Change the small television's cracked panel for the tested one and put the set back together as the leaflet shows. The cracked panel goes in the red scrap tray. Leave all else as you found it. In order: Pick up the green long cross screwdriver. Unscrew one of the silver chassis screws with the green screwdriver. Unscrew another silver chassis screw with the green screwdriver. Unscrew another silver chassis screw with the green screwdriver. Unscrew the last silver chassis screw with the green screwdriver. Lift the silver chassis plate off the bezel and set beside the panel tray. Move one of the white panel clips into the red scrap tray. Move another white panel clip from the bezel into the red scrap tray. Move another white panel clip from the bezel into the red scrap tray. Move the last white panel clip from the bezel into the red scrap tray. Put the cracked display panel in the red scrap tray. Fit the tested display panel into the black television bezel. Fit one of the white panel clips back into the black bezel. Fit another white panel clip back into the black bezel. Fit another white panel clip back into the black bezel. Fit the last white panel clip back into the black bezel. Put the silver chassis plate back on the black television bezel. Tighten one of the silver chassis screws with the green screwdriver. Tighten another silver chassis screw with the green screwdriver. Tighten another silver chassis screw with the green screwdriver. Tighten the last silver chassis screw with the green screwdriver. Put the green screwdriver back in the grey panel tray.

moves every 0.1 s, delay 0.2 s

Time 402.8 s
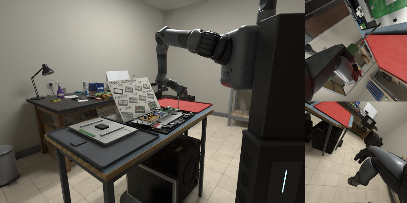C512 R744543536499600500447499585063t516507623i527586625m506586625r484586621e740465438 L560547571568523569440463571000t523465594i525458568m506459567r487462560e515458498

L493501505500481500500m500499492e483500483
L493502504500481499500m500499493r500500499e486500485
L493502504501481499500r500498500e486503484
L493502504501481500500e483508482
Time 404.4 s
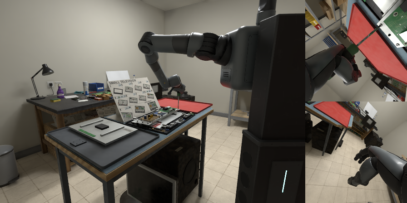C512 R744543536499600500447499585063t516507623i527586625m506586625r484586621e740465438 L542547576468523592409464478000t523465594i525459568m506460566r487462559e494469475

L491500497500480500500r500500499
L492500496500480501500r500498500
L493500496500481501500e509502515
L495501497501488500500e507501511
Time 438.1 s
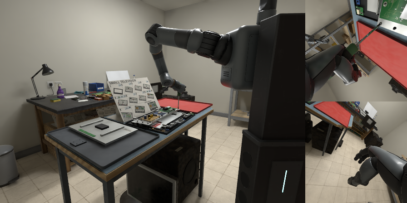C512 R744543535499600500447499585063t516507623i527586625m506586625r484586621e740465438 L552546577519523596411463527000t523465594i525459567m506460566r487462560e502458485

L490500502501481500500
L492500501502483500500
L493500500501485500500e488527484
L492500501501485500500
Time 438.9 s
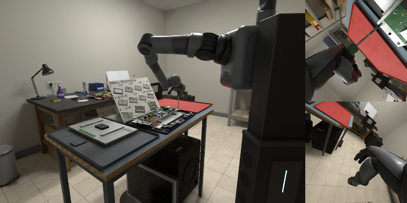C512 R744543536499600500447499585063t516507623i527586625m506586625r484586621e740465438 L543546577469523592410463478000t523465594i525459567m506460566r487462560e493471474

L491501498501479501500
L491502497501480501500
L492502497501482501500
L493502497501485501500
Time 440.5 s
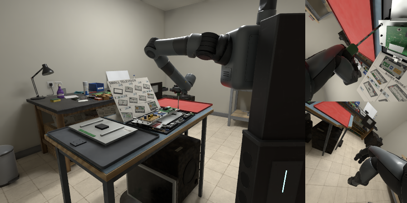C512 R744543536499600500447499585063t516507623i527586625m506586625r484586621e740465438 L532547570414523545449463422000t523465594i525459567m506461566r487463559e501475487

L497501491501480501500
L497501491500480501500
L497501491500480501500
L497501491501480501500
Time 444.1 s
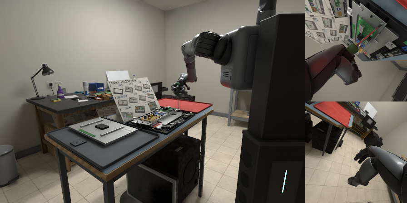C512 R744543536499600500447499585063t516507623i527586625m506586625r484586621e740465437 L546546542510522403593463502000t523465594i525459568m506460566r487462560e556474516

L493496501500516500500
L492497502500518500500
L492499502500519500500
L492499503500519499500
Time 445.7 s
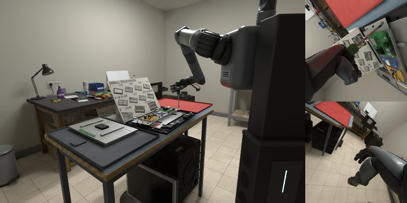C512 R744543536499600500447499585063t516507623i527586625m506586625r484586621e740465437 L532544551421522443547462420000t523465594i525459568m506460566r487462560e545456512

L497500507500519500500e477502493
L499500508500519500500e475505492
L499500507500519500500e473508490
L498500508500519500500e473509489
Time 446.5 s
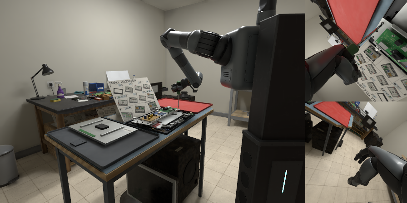C512 R744543536499600500447499585063t516507623i527586625m506586625r484586621e740465437 L530544560403522495497463407000t523465594i525459568m506460566r487461560e523460505

Re500499500 L501500508500519500500e475511483
L502501508500519500500e476511481
L503501508500519500500e479508481
L504500507500519500500e480506481
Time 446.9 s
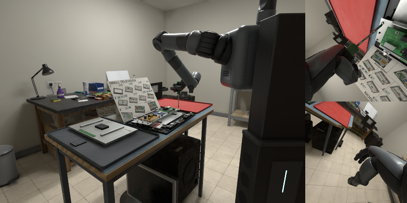C512 R744543536499600500447499585063t516507623i527586625m506586625r484586621e740465438 L530543565405522522471463412000t523465594i525459568m506460566r487461560e512464498

L504500506500519500500e482503481
L504501507500519500500
L504502507500519500500
L504501506500519499500e485502480
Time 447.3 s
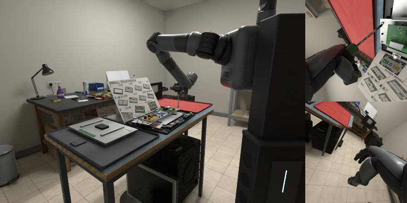C512 R744543536499600500447499585063t516507623i527586625m506586625r484586621e740465437 L533544569415521548447463424000t523465594i525459568m506460566r487461560e504467490

L504501505499517499500e485503480
L502500503499511500500
L500500501
hold
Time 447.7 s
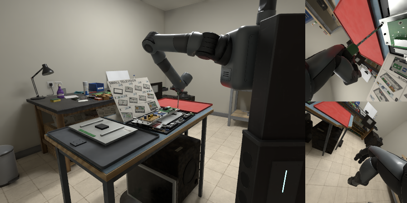C512 R744543536499600500447499585063t516507623i527586625m506586625r484586621e740465437 L535544572430522568429463440000t523465594i525459568m506460566r487461560e498468483

hold
hold
L500500500500501500500
L503500503500508499500
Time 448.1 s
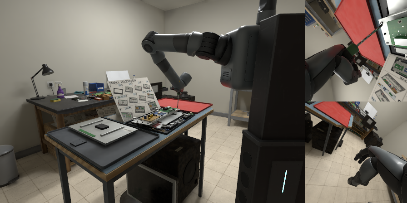C512 R744543536499600500447499585063t516507623i527586625m506586625r484586621e740465437 L535544573431522569429462441000t523465594i525459568m506460566r487461560e498468481

L507499505500515499500
L508499504500518500500
L508499504500519500500
L508499504500520500500
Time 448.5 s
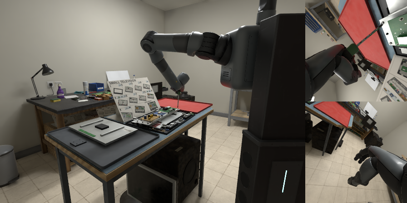C512 R744543536499600500447499585063t516507623i527586625m506586625r484586621e740465437 L538544574442522579420463452000t523465594i525459568m506461566r487461560e496468479

L507500503500519500500
L507500502500518499500
L508500501500518499500e497501494
L507501500499516500500e500496499
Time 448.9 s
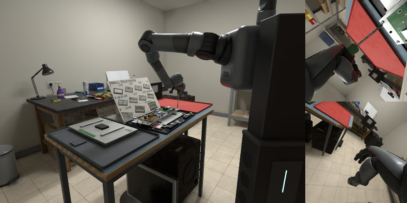C512 R744543536499600500447499585063t516507623i527586625m506586625r484586621e740465437 L542543576467521592410463476000t523465594i525459568m506461566r487461560e494468474

L506500500499515501500e503492503
L506500501499514500500
L508500501499516500500
L510500500499518500500
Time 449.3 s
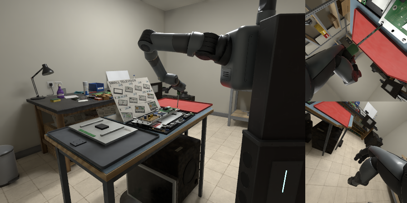C512 R744543536499600500447499585063t516507623i527586625m506586625r484586621e740465437 L546544577489521597407463498000t523465594i525459568m506461566r487461560e493467473

L509500498499519500500
L508500496499519500500
L508500496499518501500
L508500496499518501500
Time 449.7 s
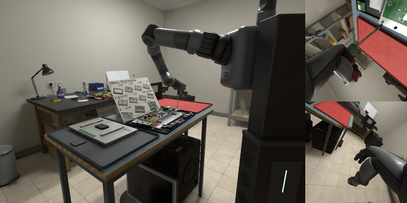C512 R744543536499600500447499585063t516507623i527586625m506586625r484586621e740466437 L551544576516521596410463523000t523465594i525459568m506461566r487461560e498460479

L507500496499519500500
L507500496500519500500
L507500495500519500500
L507499494500518500500e513500516
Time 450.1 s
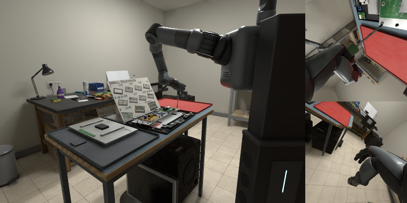C512 R744543536499600500447499585063t516507623i527586625m506586625r484586621e740465437 L555544574542522588420463548000t523465594i525459568m506461566r487461560e503457485

L506499494500518500500e513502516
L506499494500519500500
L505500493499519500500
L505500494500519500500
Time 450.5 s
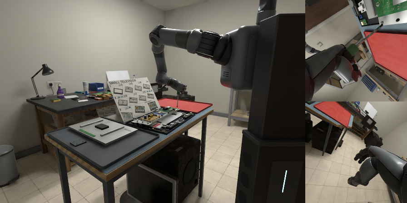C512 R744543536499600500447499585063t516507623i527586625m506586625r484586621e740465437 L559544571565522573437463568000t523465594i525459568m506461566r487461560e508458492

L504500493500519500500
L504500492500518500500
L504499492500518500500
L503499492500519500500
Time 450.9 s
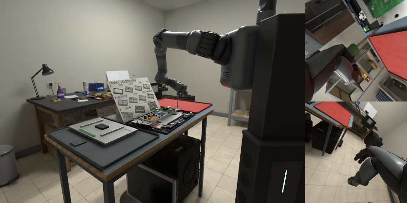C512 R744543536499600500447499585063t516507623i527586625m506586625r484586621e740465437 L562544567583522551459463583000t523465594i525459568m506461566r487461560e513461498

L502499491500519500500
L501499491500518500500
L501500492500518500500
L500501492500519500500
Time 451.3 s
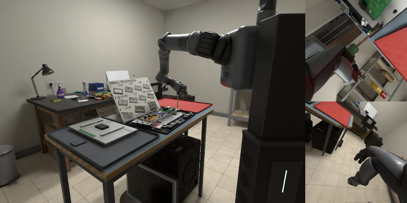C512 R744543536499600500447499585063t516507623i527586625m506586625r484586621e740465437 L563543562594522525484463592000t523465594i525459568m506461566r487461560e520465504

L500501491500519500500
L500500492500517500500
L501500495500511500500
hold
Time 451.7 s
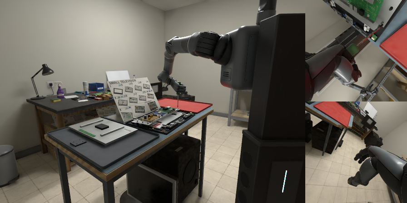C512 R744543536499600500447499585063t516507623i527586625m506586625r484586621e740465437 L563544558598522498510463592000t523465594i525459568m506461566r487461560e531470510

hold
hold
L499500499499500500500
L499501499498499500500
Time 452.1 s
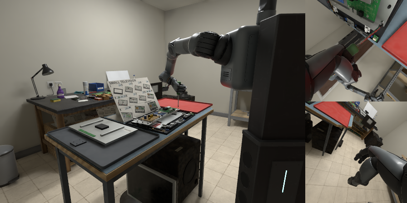C512 R744543536499600500447499585063t516507623i527586625m506586625r484586621e740465437 L564544557597521492516463592000t523465594i525459568m506461566r487461560e535471512

L500502500497499501500
L500502500497500501500
L500501500497500500500
L499501499497499500500
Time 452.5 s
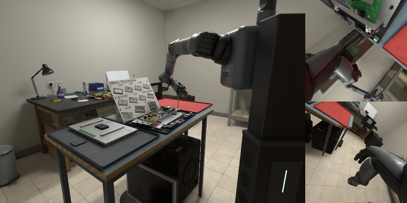C512 R744543536499600500447499585063t516507623i527586625m506586625r484586621e740465437 L564544556597522492515467593000t523465594i525459568m506461566r487461560e535473512

L499502500
L500503500
L501503500
L501504500
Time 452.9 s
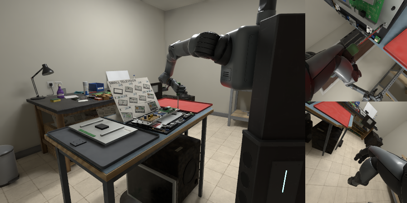C512 R744543536499600500447499585063t516507623i527586625m506586625r484586621e740465437 L563545556597521492515469594000t523465594i525459568m506461566r487461560e536475513

hold
hold
hold
L499501500
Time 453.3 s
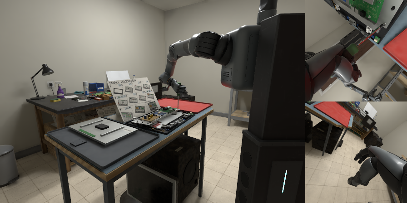C512 R744543535499600500447499585063t516507623i527586625m506586625r484586621e740465437 L564545556597523492515469594000t523465594i525459568m506461566r487461560e536475513

L499500500
L500499502m500498498r500503499
L501500502m500497498r500504499
L502501501r500505498
L501501500m500497497
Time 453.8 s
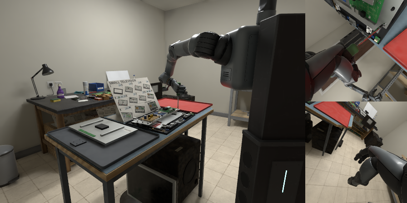C512 R744543536499600500447499585063t516507623i527586625m506586625r484586621e740465437 L563545557597522492515470594000t523465595i524459568m506461566r487461560e536476513

L500502499r500502497
L500503499m500498496r500499497
hold
L500501500m500499498r500496500
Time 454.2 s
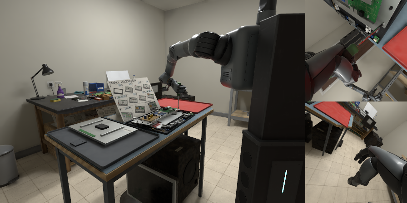C512 R744543536499600500447499585063t516507623i527586625m506586625r484586621e740465437 L564546557597522492515469594000t523465595i524460568m506460566r487465560e537477513

Lm500498497r500495501
Lm500498496r500495502
Lm500498495r500495501
L499501500500499499500m500499493
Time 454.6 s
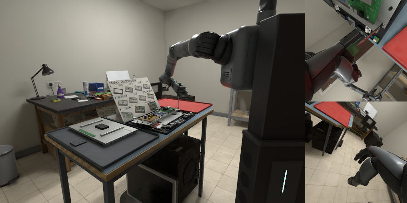C512 R744543535499600500447499585063t516507623i527586625m506586625r484586621e740465437 L564546557597522492515469594000t523465595i524459568m506460567r487464560e537477513

L499501503500494499500m500499492r500496499
L500501506500489499500
L500502507500484500500
L499501508501481500500
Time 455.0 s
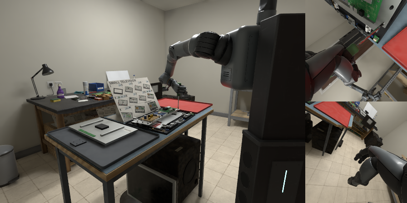C512 R744543535499600500447499585063t516507623i527586625m506586625r484586621e740465437 L564546558598522495511470595000t523465595i525459568m506460567r487462560e536476513

L499501509501481499500m500500498r500501498
L498501510500480499500m500499497
L497501510500480499500m500499496r500501496
L496501510500480499500m500498495
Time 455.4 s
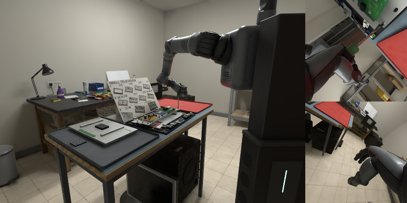C512 R744543535499600500447499585063t516507623i527586625m506586625r484586621e740465437 L564546562595522521487469594000t523465595i525459568m506460566r487462560e529469509

L496501509500480499500m500498494r500499495e481489487
L496501509501480499500r500498496e480490486
L496501509501480499500e483491486
L495502508500481499500e482493485
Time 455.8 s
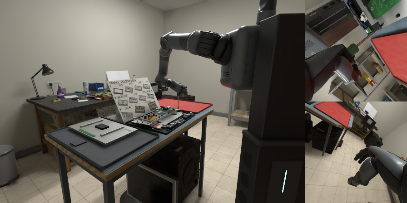C512 R744543535499600500447499585063t516507623i527586625m506586625r484586621e740465438 L562546567585522548459469586000t523465594i524460568m506461566r487464559e522463505

L494501507500481499500e479495482
L494500507501480499500
L493500507501480499500
L493500507501480499500e481500481
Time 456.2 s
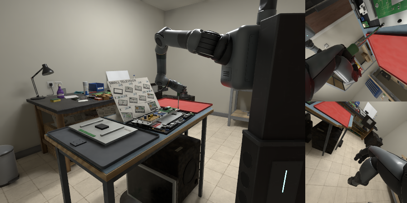C512 R744543536499600500447499585063t516507623i527586625m506586625r484586621e740465438 L560546571567522571436469571000t523465594i524460568m506461566r487464559e514459498

L492501505501480499500e480502480
L492501504501481499500e483502481
L493501504501481500500e483506481
L492501505501481500500e483509481
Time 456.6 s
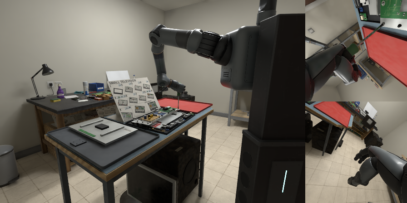C512 R744543535499600500447499585063t516507623i527586625m506586625r484586621e740465437 L555546575543522588418469548000t523465594i524460568m506461566r487464559e507458490

L491501504501480499500m500498498r500498501
L491501503501480499500m500497498r500497501
L491501502502481500500m500497497r500496501
L491500501502481500500r500496500
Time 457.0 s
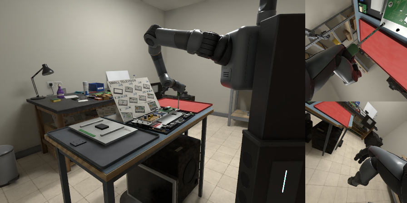C512 R744543535499600500447499585063t516507623i527586625m506586625r484586621e740466437 L551546577515522596407469522000t523465594i524460568m506461566r487463559e500460482

L491501499501481499500m500498495
L491500499501482499500m500499494r500497498
L491500499501482500500
L491500499501481500500
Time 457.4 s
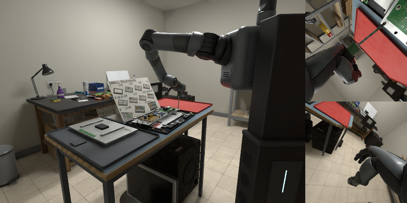C512 R744543536499600500447499585063t516507623i527586625m506586625r484586621e740466437 L546546577487522597405469494000t523465595i524459568m506459567r487462560e494468475

L491501498501480500500
L490501497501480501500
L490502496500479501500
L491503496500479500500
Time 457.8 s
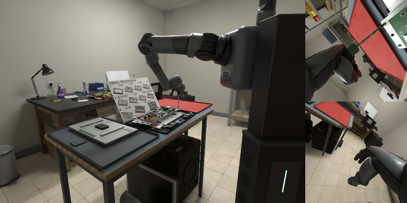C512 R744543536499600500447499585063t516507623i527586625m506586625r484586621e740466437 L541546576461522590410470468000t523465595i524459568m506460566r487462560e494471475

L492503495501481501500
L493503495501484501500
L495503497500490501500
Lm500499497r500501499
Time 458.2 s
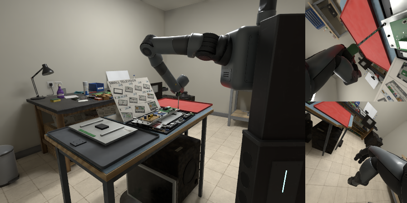C512 R744543535499600500447499585063t516507623i527586625m506586625r484586621e740466437 L537546574437522575423470444000t523465595i524459568m506460566r487462560e496473479

Lm500499496r500502499
Lm500498495r500502498
Lm500498495
L499503500501499501500
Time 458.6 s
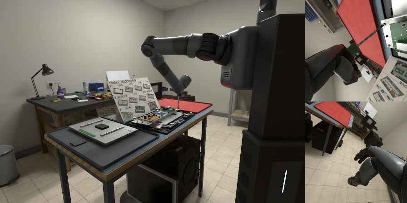C512 R744543535499600500447499585063t516507623i527586625m506586625r484586621e740466437 L535546573431522569428469438000t523465595i524459568m506461566r487463560e496473481

L497502499501493501500r500499498
L494502497501485501500
L494502495501481501500
L495502494501480501500
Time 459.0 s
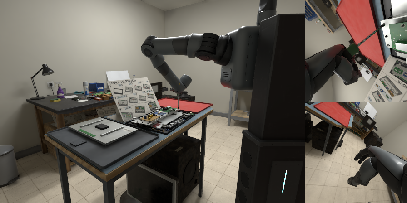C512 R744543535499600500447499585063t516507623i527586625m506586625r484586621e740466437 L535546572429523566430469435000t523465595i524460568m506461566r487463559e497474481

L495502493501480501500
L495502493501480501500
L495502493501480502500
L495502492501480502500e515508517
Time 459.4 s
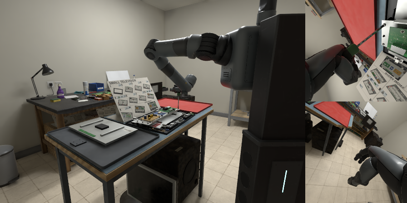C512 R744543535499600500447499585063t516507623i527586625m506586625r484586621e740466437 L532546569413523544451469419000t523465595i524460568m506461566r487463559e501477487

L496502491500480501500
L497501491500480501500
L497501491500479502500
L498500491501480502500
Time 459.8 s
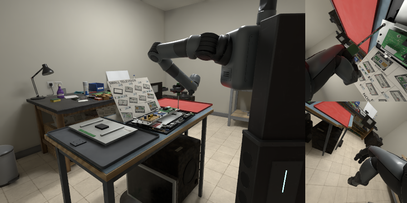C512 R744543535499600500447499585063t516507623i527586625m506586625r484586621e740465437 L530546564404523518476469408000t523465595i524460568m506461566r487463559e506480493

L499500491501480502500
L500501491500480501500
L501501491500480501500
L501501491500481501500e518499514
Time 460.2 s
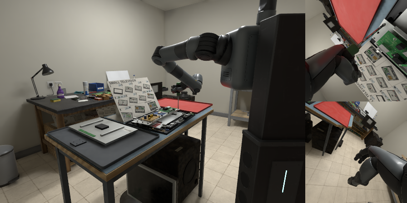C512 R744543536499600500447499585063t516507623i527586625m506586625r484586621e740465437 L529546559403522489504469405000t523465595i524460568m506461566r487463559e511485498

L502501491499481501500e524481520
L503501492499480502500e528474521
L503500492500480502500e528478518
L504501492500480501500e525483515
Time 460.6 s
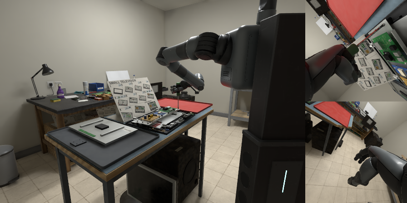C512 R744543536499600500447499585063t516507623i527586625m506586625r484586621e740465438 L530546554410523462530469410000t523465595i524460568m506461566r487463559e518483503

Re500502499 L504501493500480501500e525486512
L503500493499481501500e523489510
L504500493499481501500e523492509
L506501494499481501500e523494508
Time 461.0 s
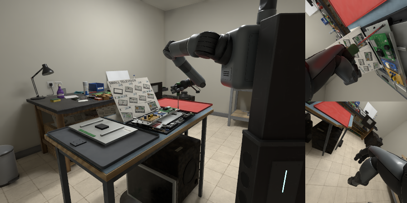C512 R744543536499600500447499585063t516507623i527586625m506586625r484586621e740465438 L533546550425522437556469423000t523465595i524460568m506461566r487463559e529475510

L507501494500481501500e522496507
L507501494500481501500e521498506
L507501495499481500500e521500506
L506501496499481500500e521500505
